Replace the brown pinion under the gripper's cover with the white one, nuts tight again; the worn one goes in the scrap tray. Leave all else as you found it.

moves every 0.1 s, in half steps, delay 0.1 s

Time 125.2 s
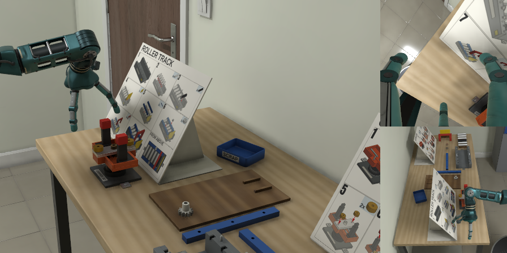C522 R429638616511599509564500423148t500416653i573542653m427542653e373583571

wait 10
R500494500
R500482500e500482500
R500468500e500466500
R500464500e500460500
R498476500e500472500
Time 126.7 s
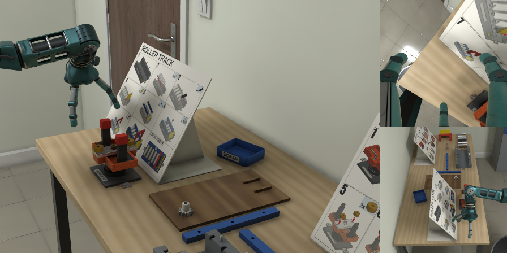C522 R429634616511599509564500423148t500416653i573542653m427542653e373580571

R500490500
hold
hold
R500498500
hold
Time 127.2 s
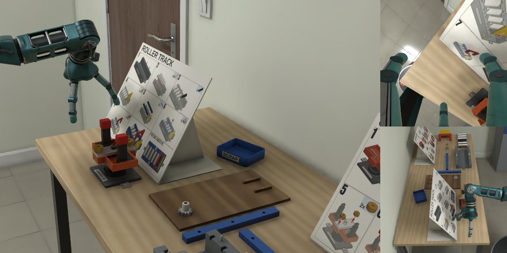C522 R429631616511599509564500423148t500416653i573542653m427542653e373576571

R498498498500502500500t500504500i496498500m504498500
R499496492500508498500t500510500i492495500m508495500
R501490482501516496500t500511500i490494500m510494500
R502486470501524496500t500510500i491495500m509495500
R503482462501530494500t500507500i491495500m509495500
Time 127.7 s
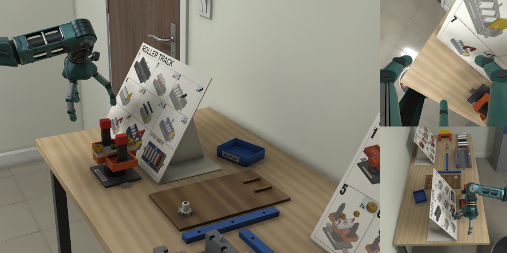C522 R429630614513599509559499420133t500425653i565537653m435537653e371577570

R504482458501534494500t500505500i491495500m509495500
R502482456503534494500t500505500i491495500m509495500
R505480454503536494500t500506500i491495500m509495500
R505480452503536496500t500507500i490495500m510495500
R505480450503536496500t500508500i490494500m510494500
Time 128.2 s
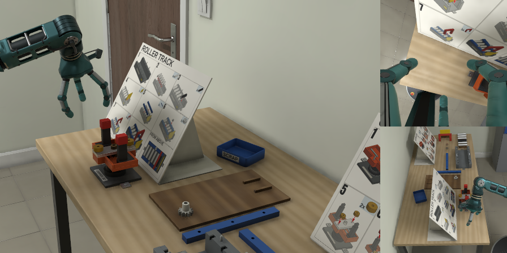C522 R430626603519598506534499406105t500435653i551530653m449530653e363581564

R505482450502536498500t500508500i490494500m510494500
R505482448502536498500t500508500i490494500m510494500
R506482446502536498500t500508500i490494500m510494500
R506484444504538501500t500509500i489494500m511494500
R506484444504538503500t500511500i489494500m511494500
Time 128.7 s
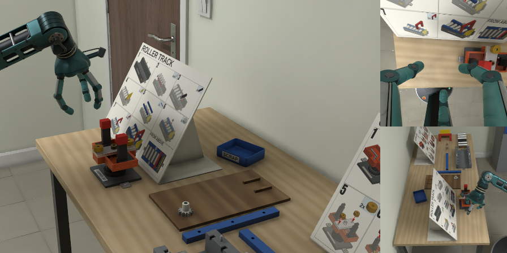C522 R432620589522597501499502400071t500449653i535520653m465520653e357583560

R506484442504536503500t500512500i489493500m511493500
R507486440503534505500t500513500i495497500m505497500
R507486438503536507500t500513499i495497499m505497499
R507486438503536508500t500513499
R507488436505536509500t500507497i488493495m512493495
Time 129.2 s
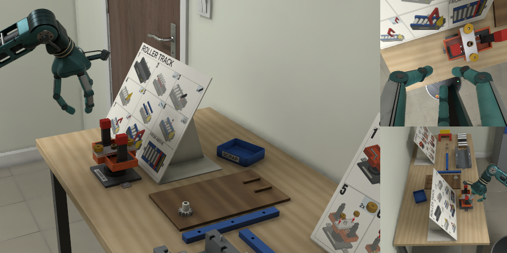C522 R433616573518598499467505406040t500469652i523513653m477513653e355584557

R509490435505534511500t500501500i499500500m501500500
R509490435504534513500t500501500i499500500m501499500
R509492437504532515500t500513496i488493494m512493494
R507494440502528514500t500501501i502501501m498501501
R505496450502524512500t500498502i505503502m495503502
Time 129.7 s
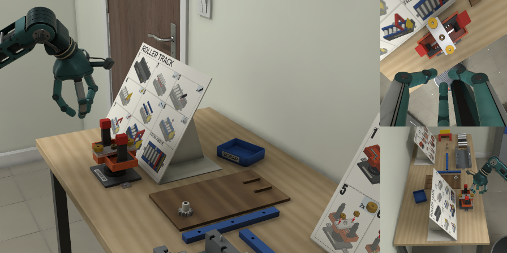C522 R435614557507600500440504420016t500481650i513507649m487507649e360583553

R505498464501518510500
R503498478501510506500
R501498490499504504500
hold
hold
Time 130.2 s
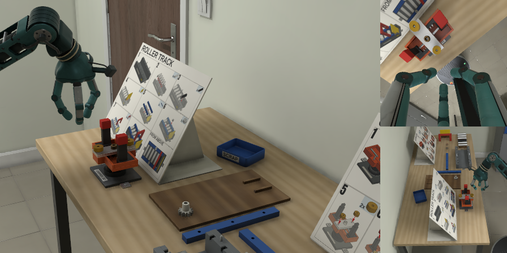C522 R436614550500600500432500427032t500475653i521512652m479512652e364581550

hold
B507500503
B522500508
B538500514
B548501518
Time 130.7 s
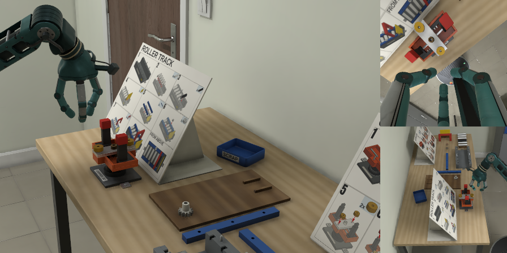C522 R438613554500600501433501426032t500475653i521512652m479512652e366581553

B550501519
B542501516
B527500509
hold
hold
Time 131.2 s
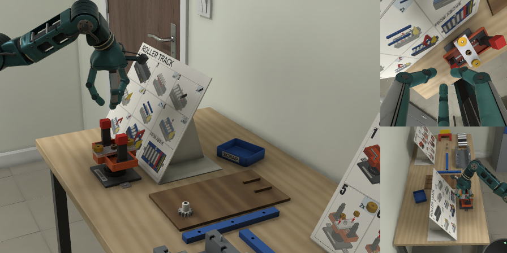C522 R452614579499600499437499423032t500475653i521512652m479512652e379581572

hold
hold
R505504509500500500500
R505504509
hold
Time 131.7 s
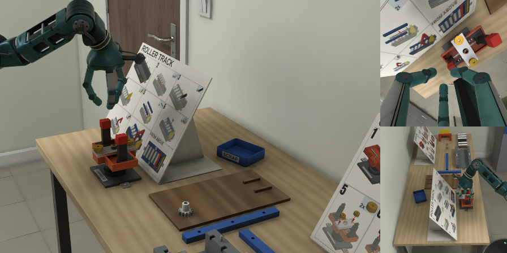C522 R450614577500600500436500423032t500475653i521512652m479512652e379581572

hold
hold
hold
R500500488500504500500
R498500473500508500500
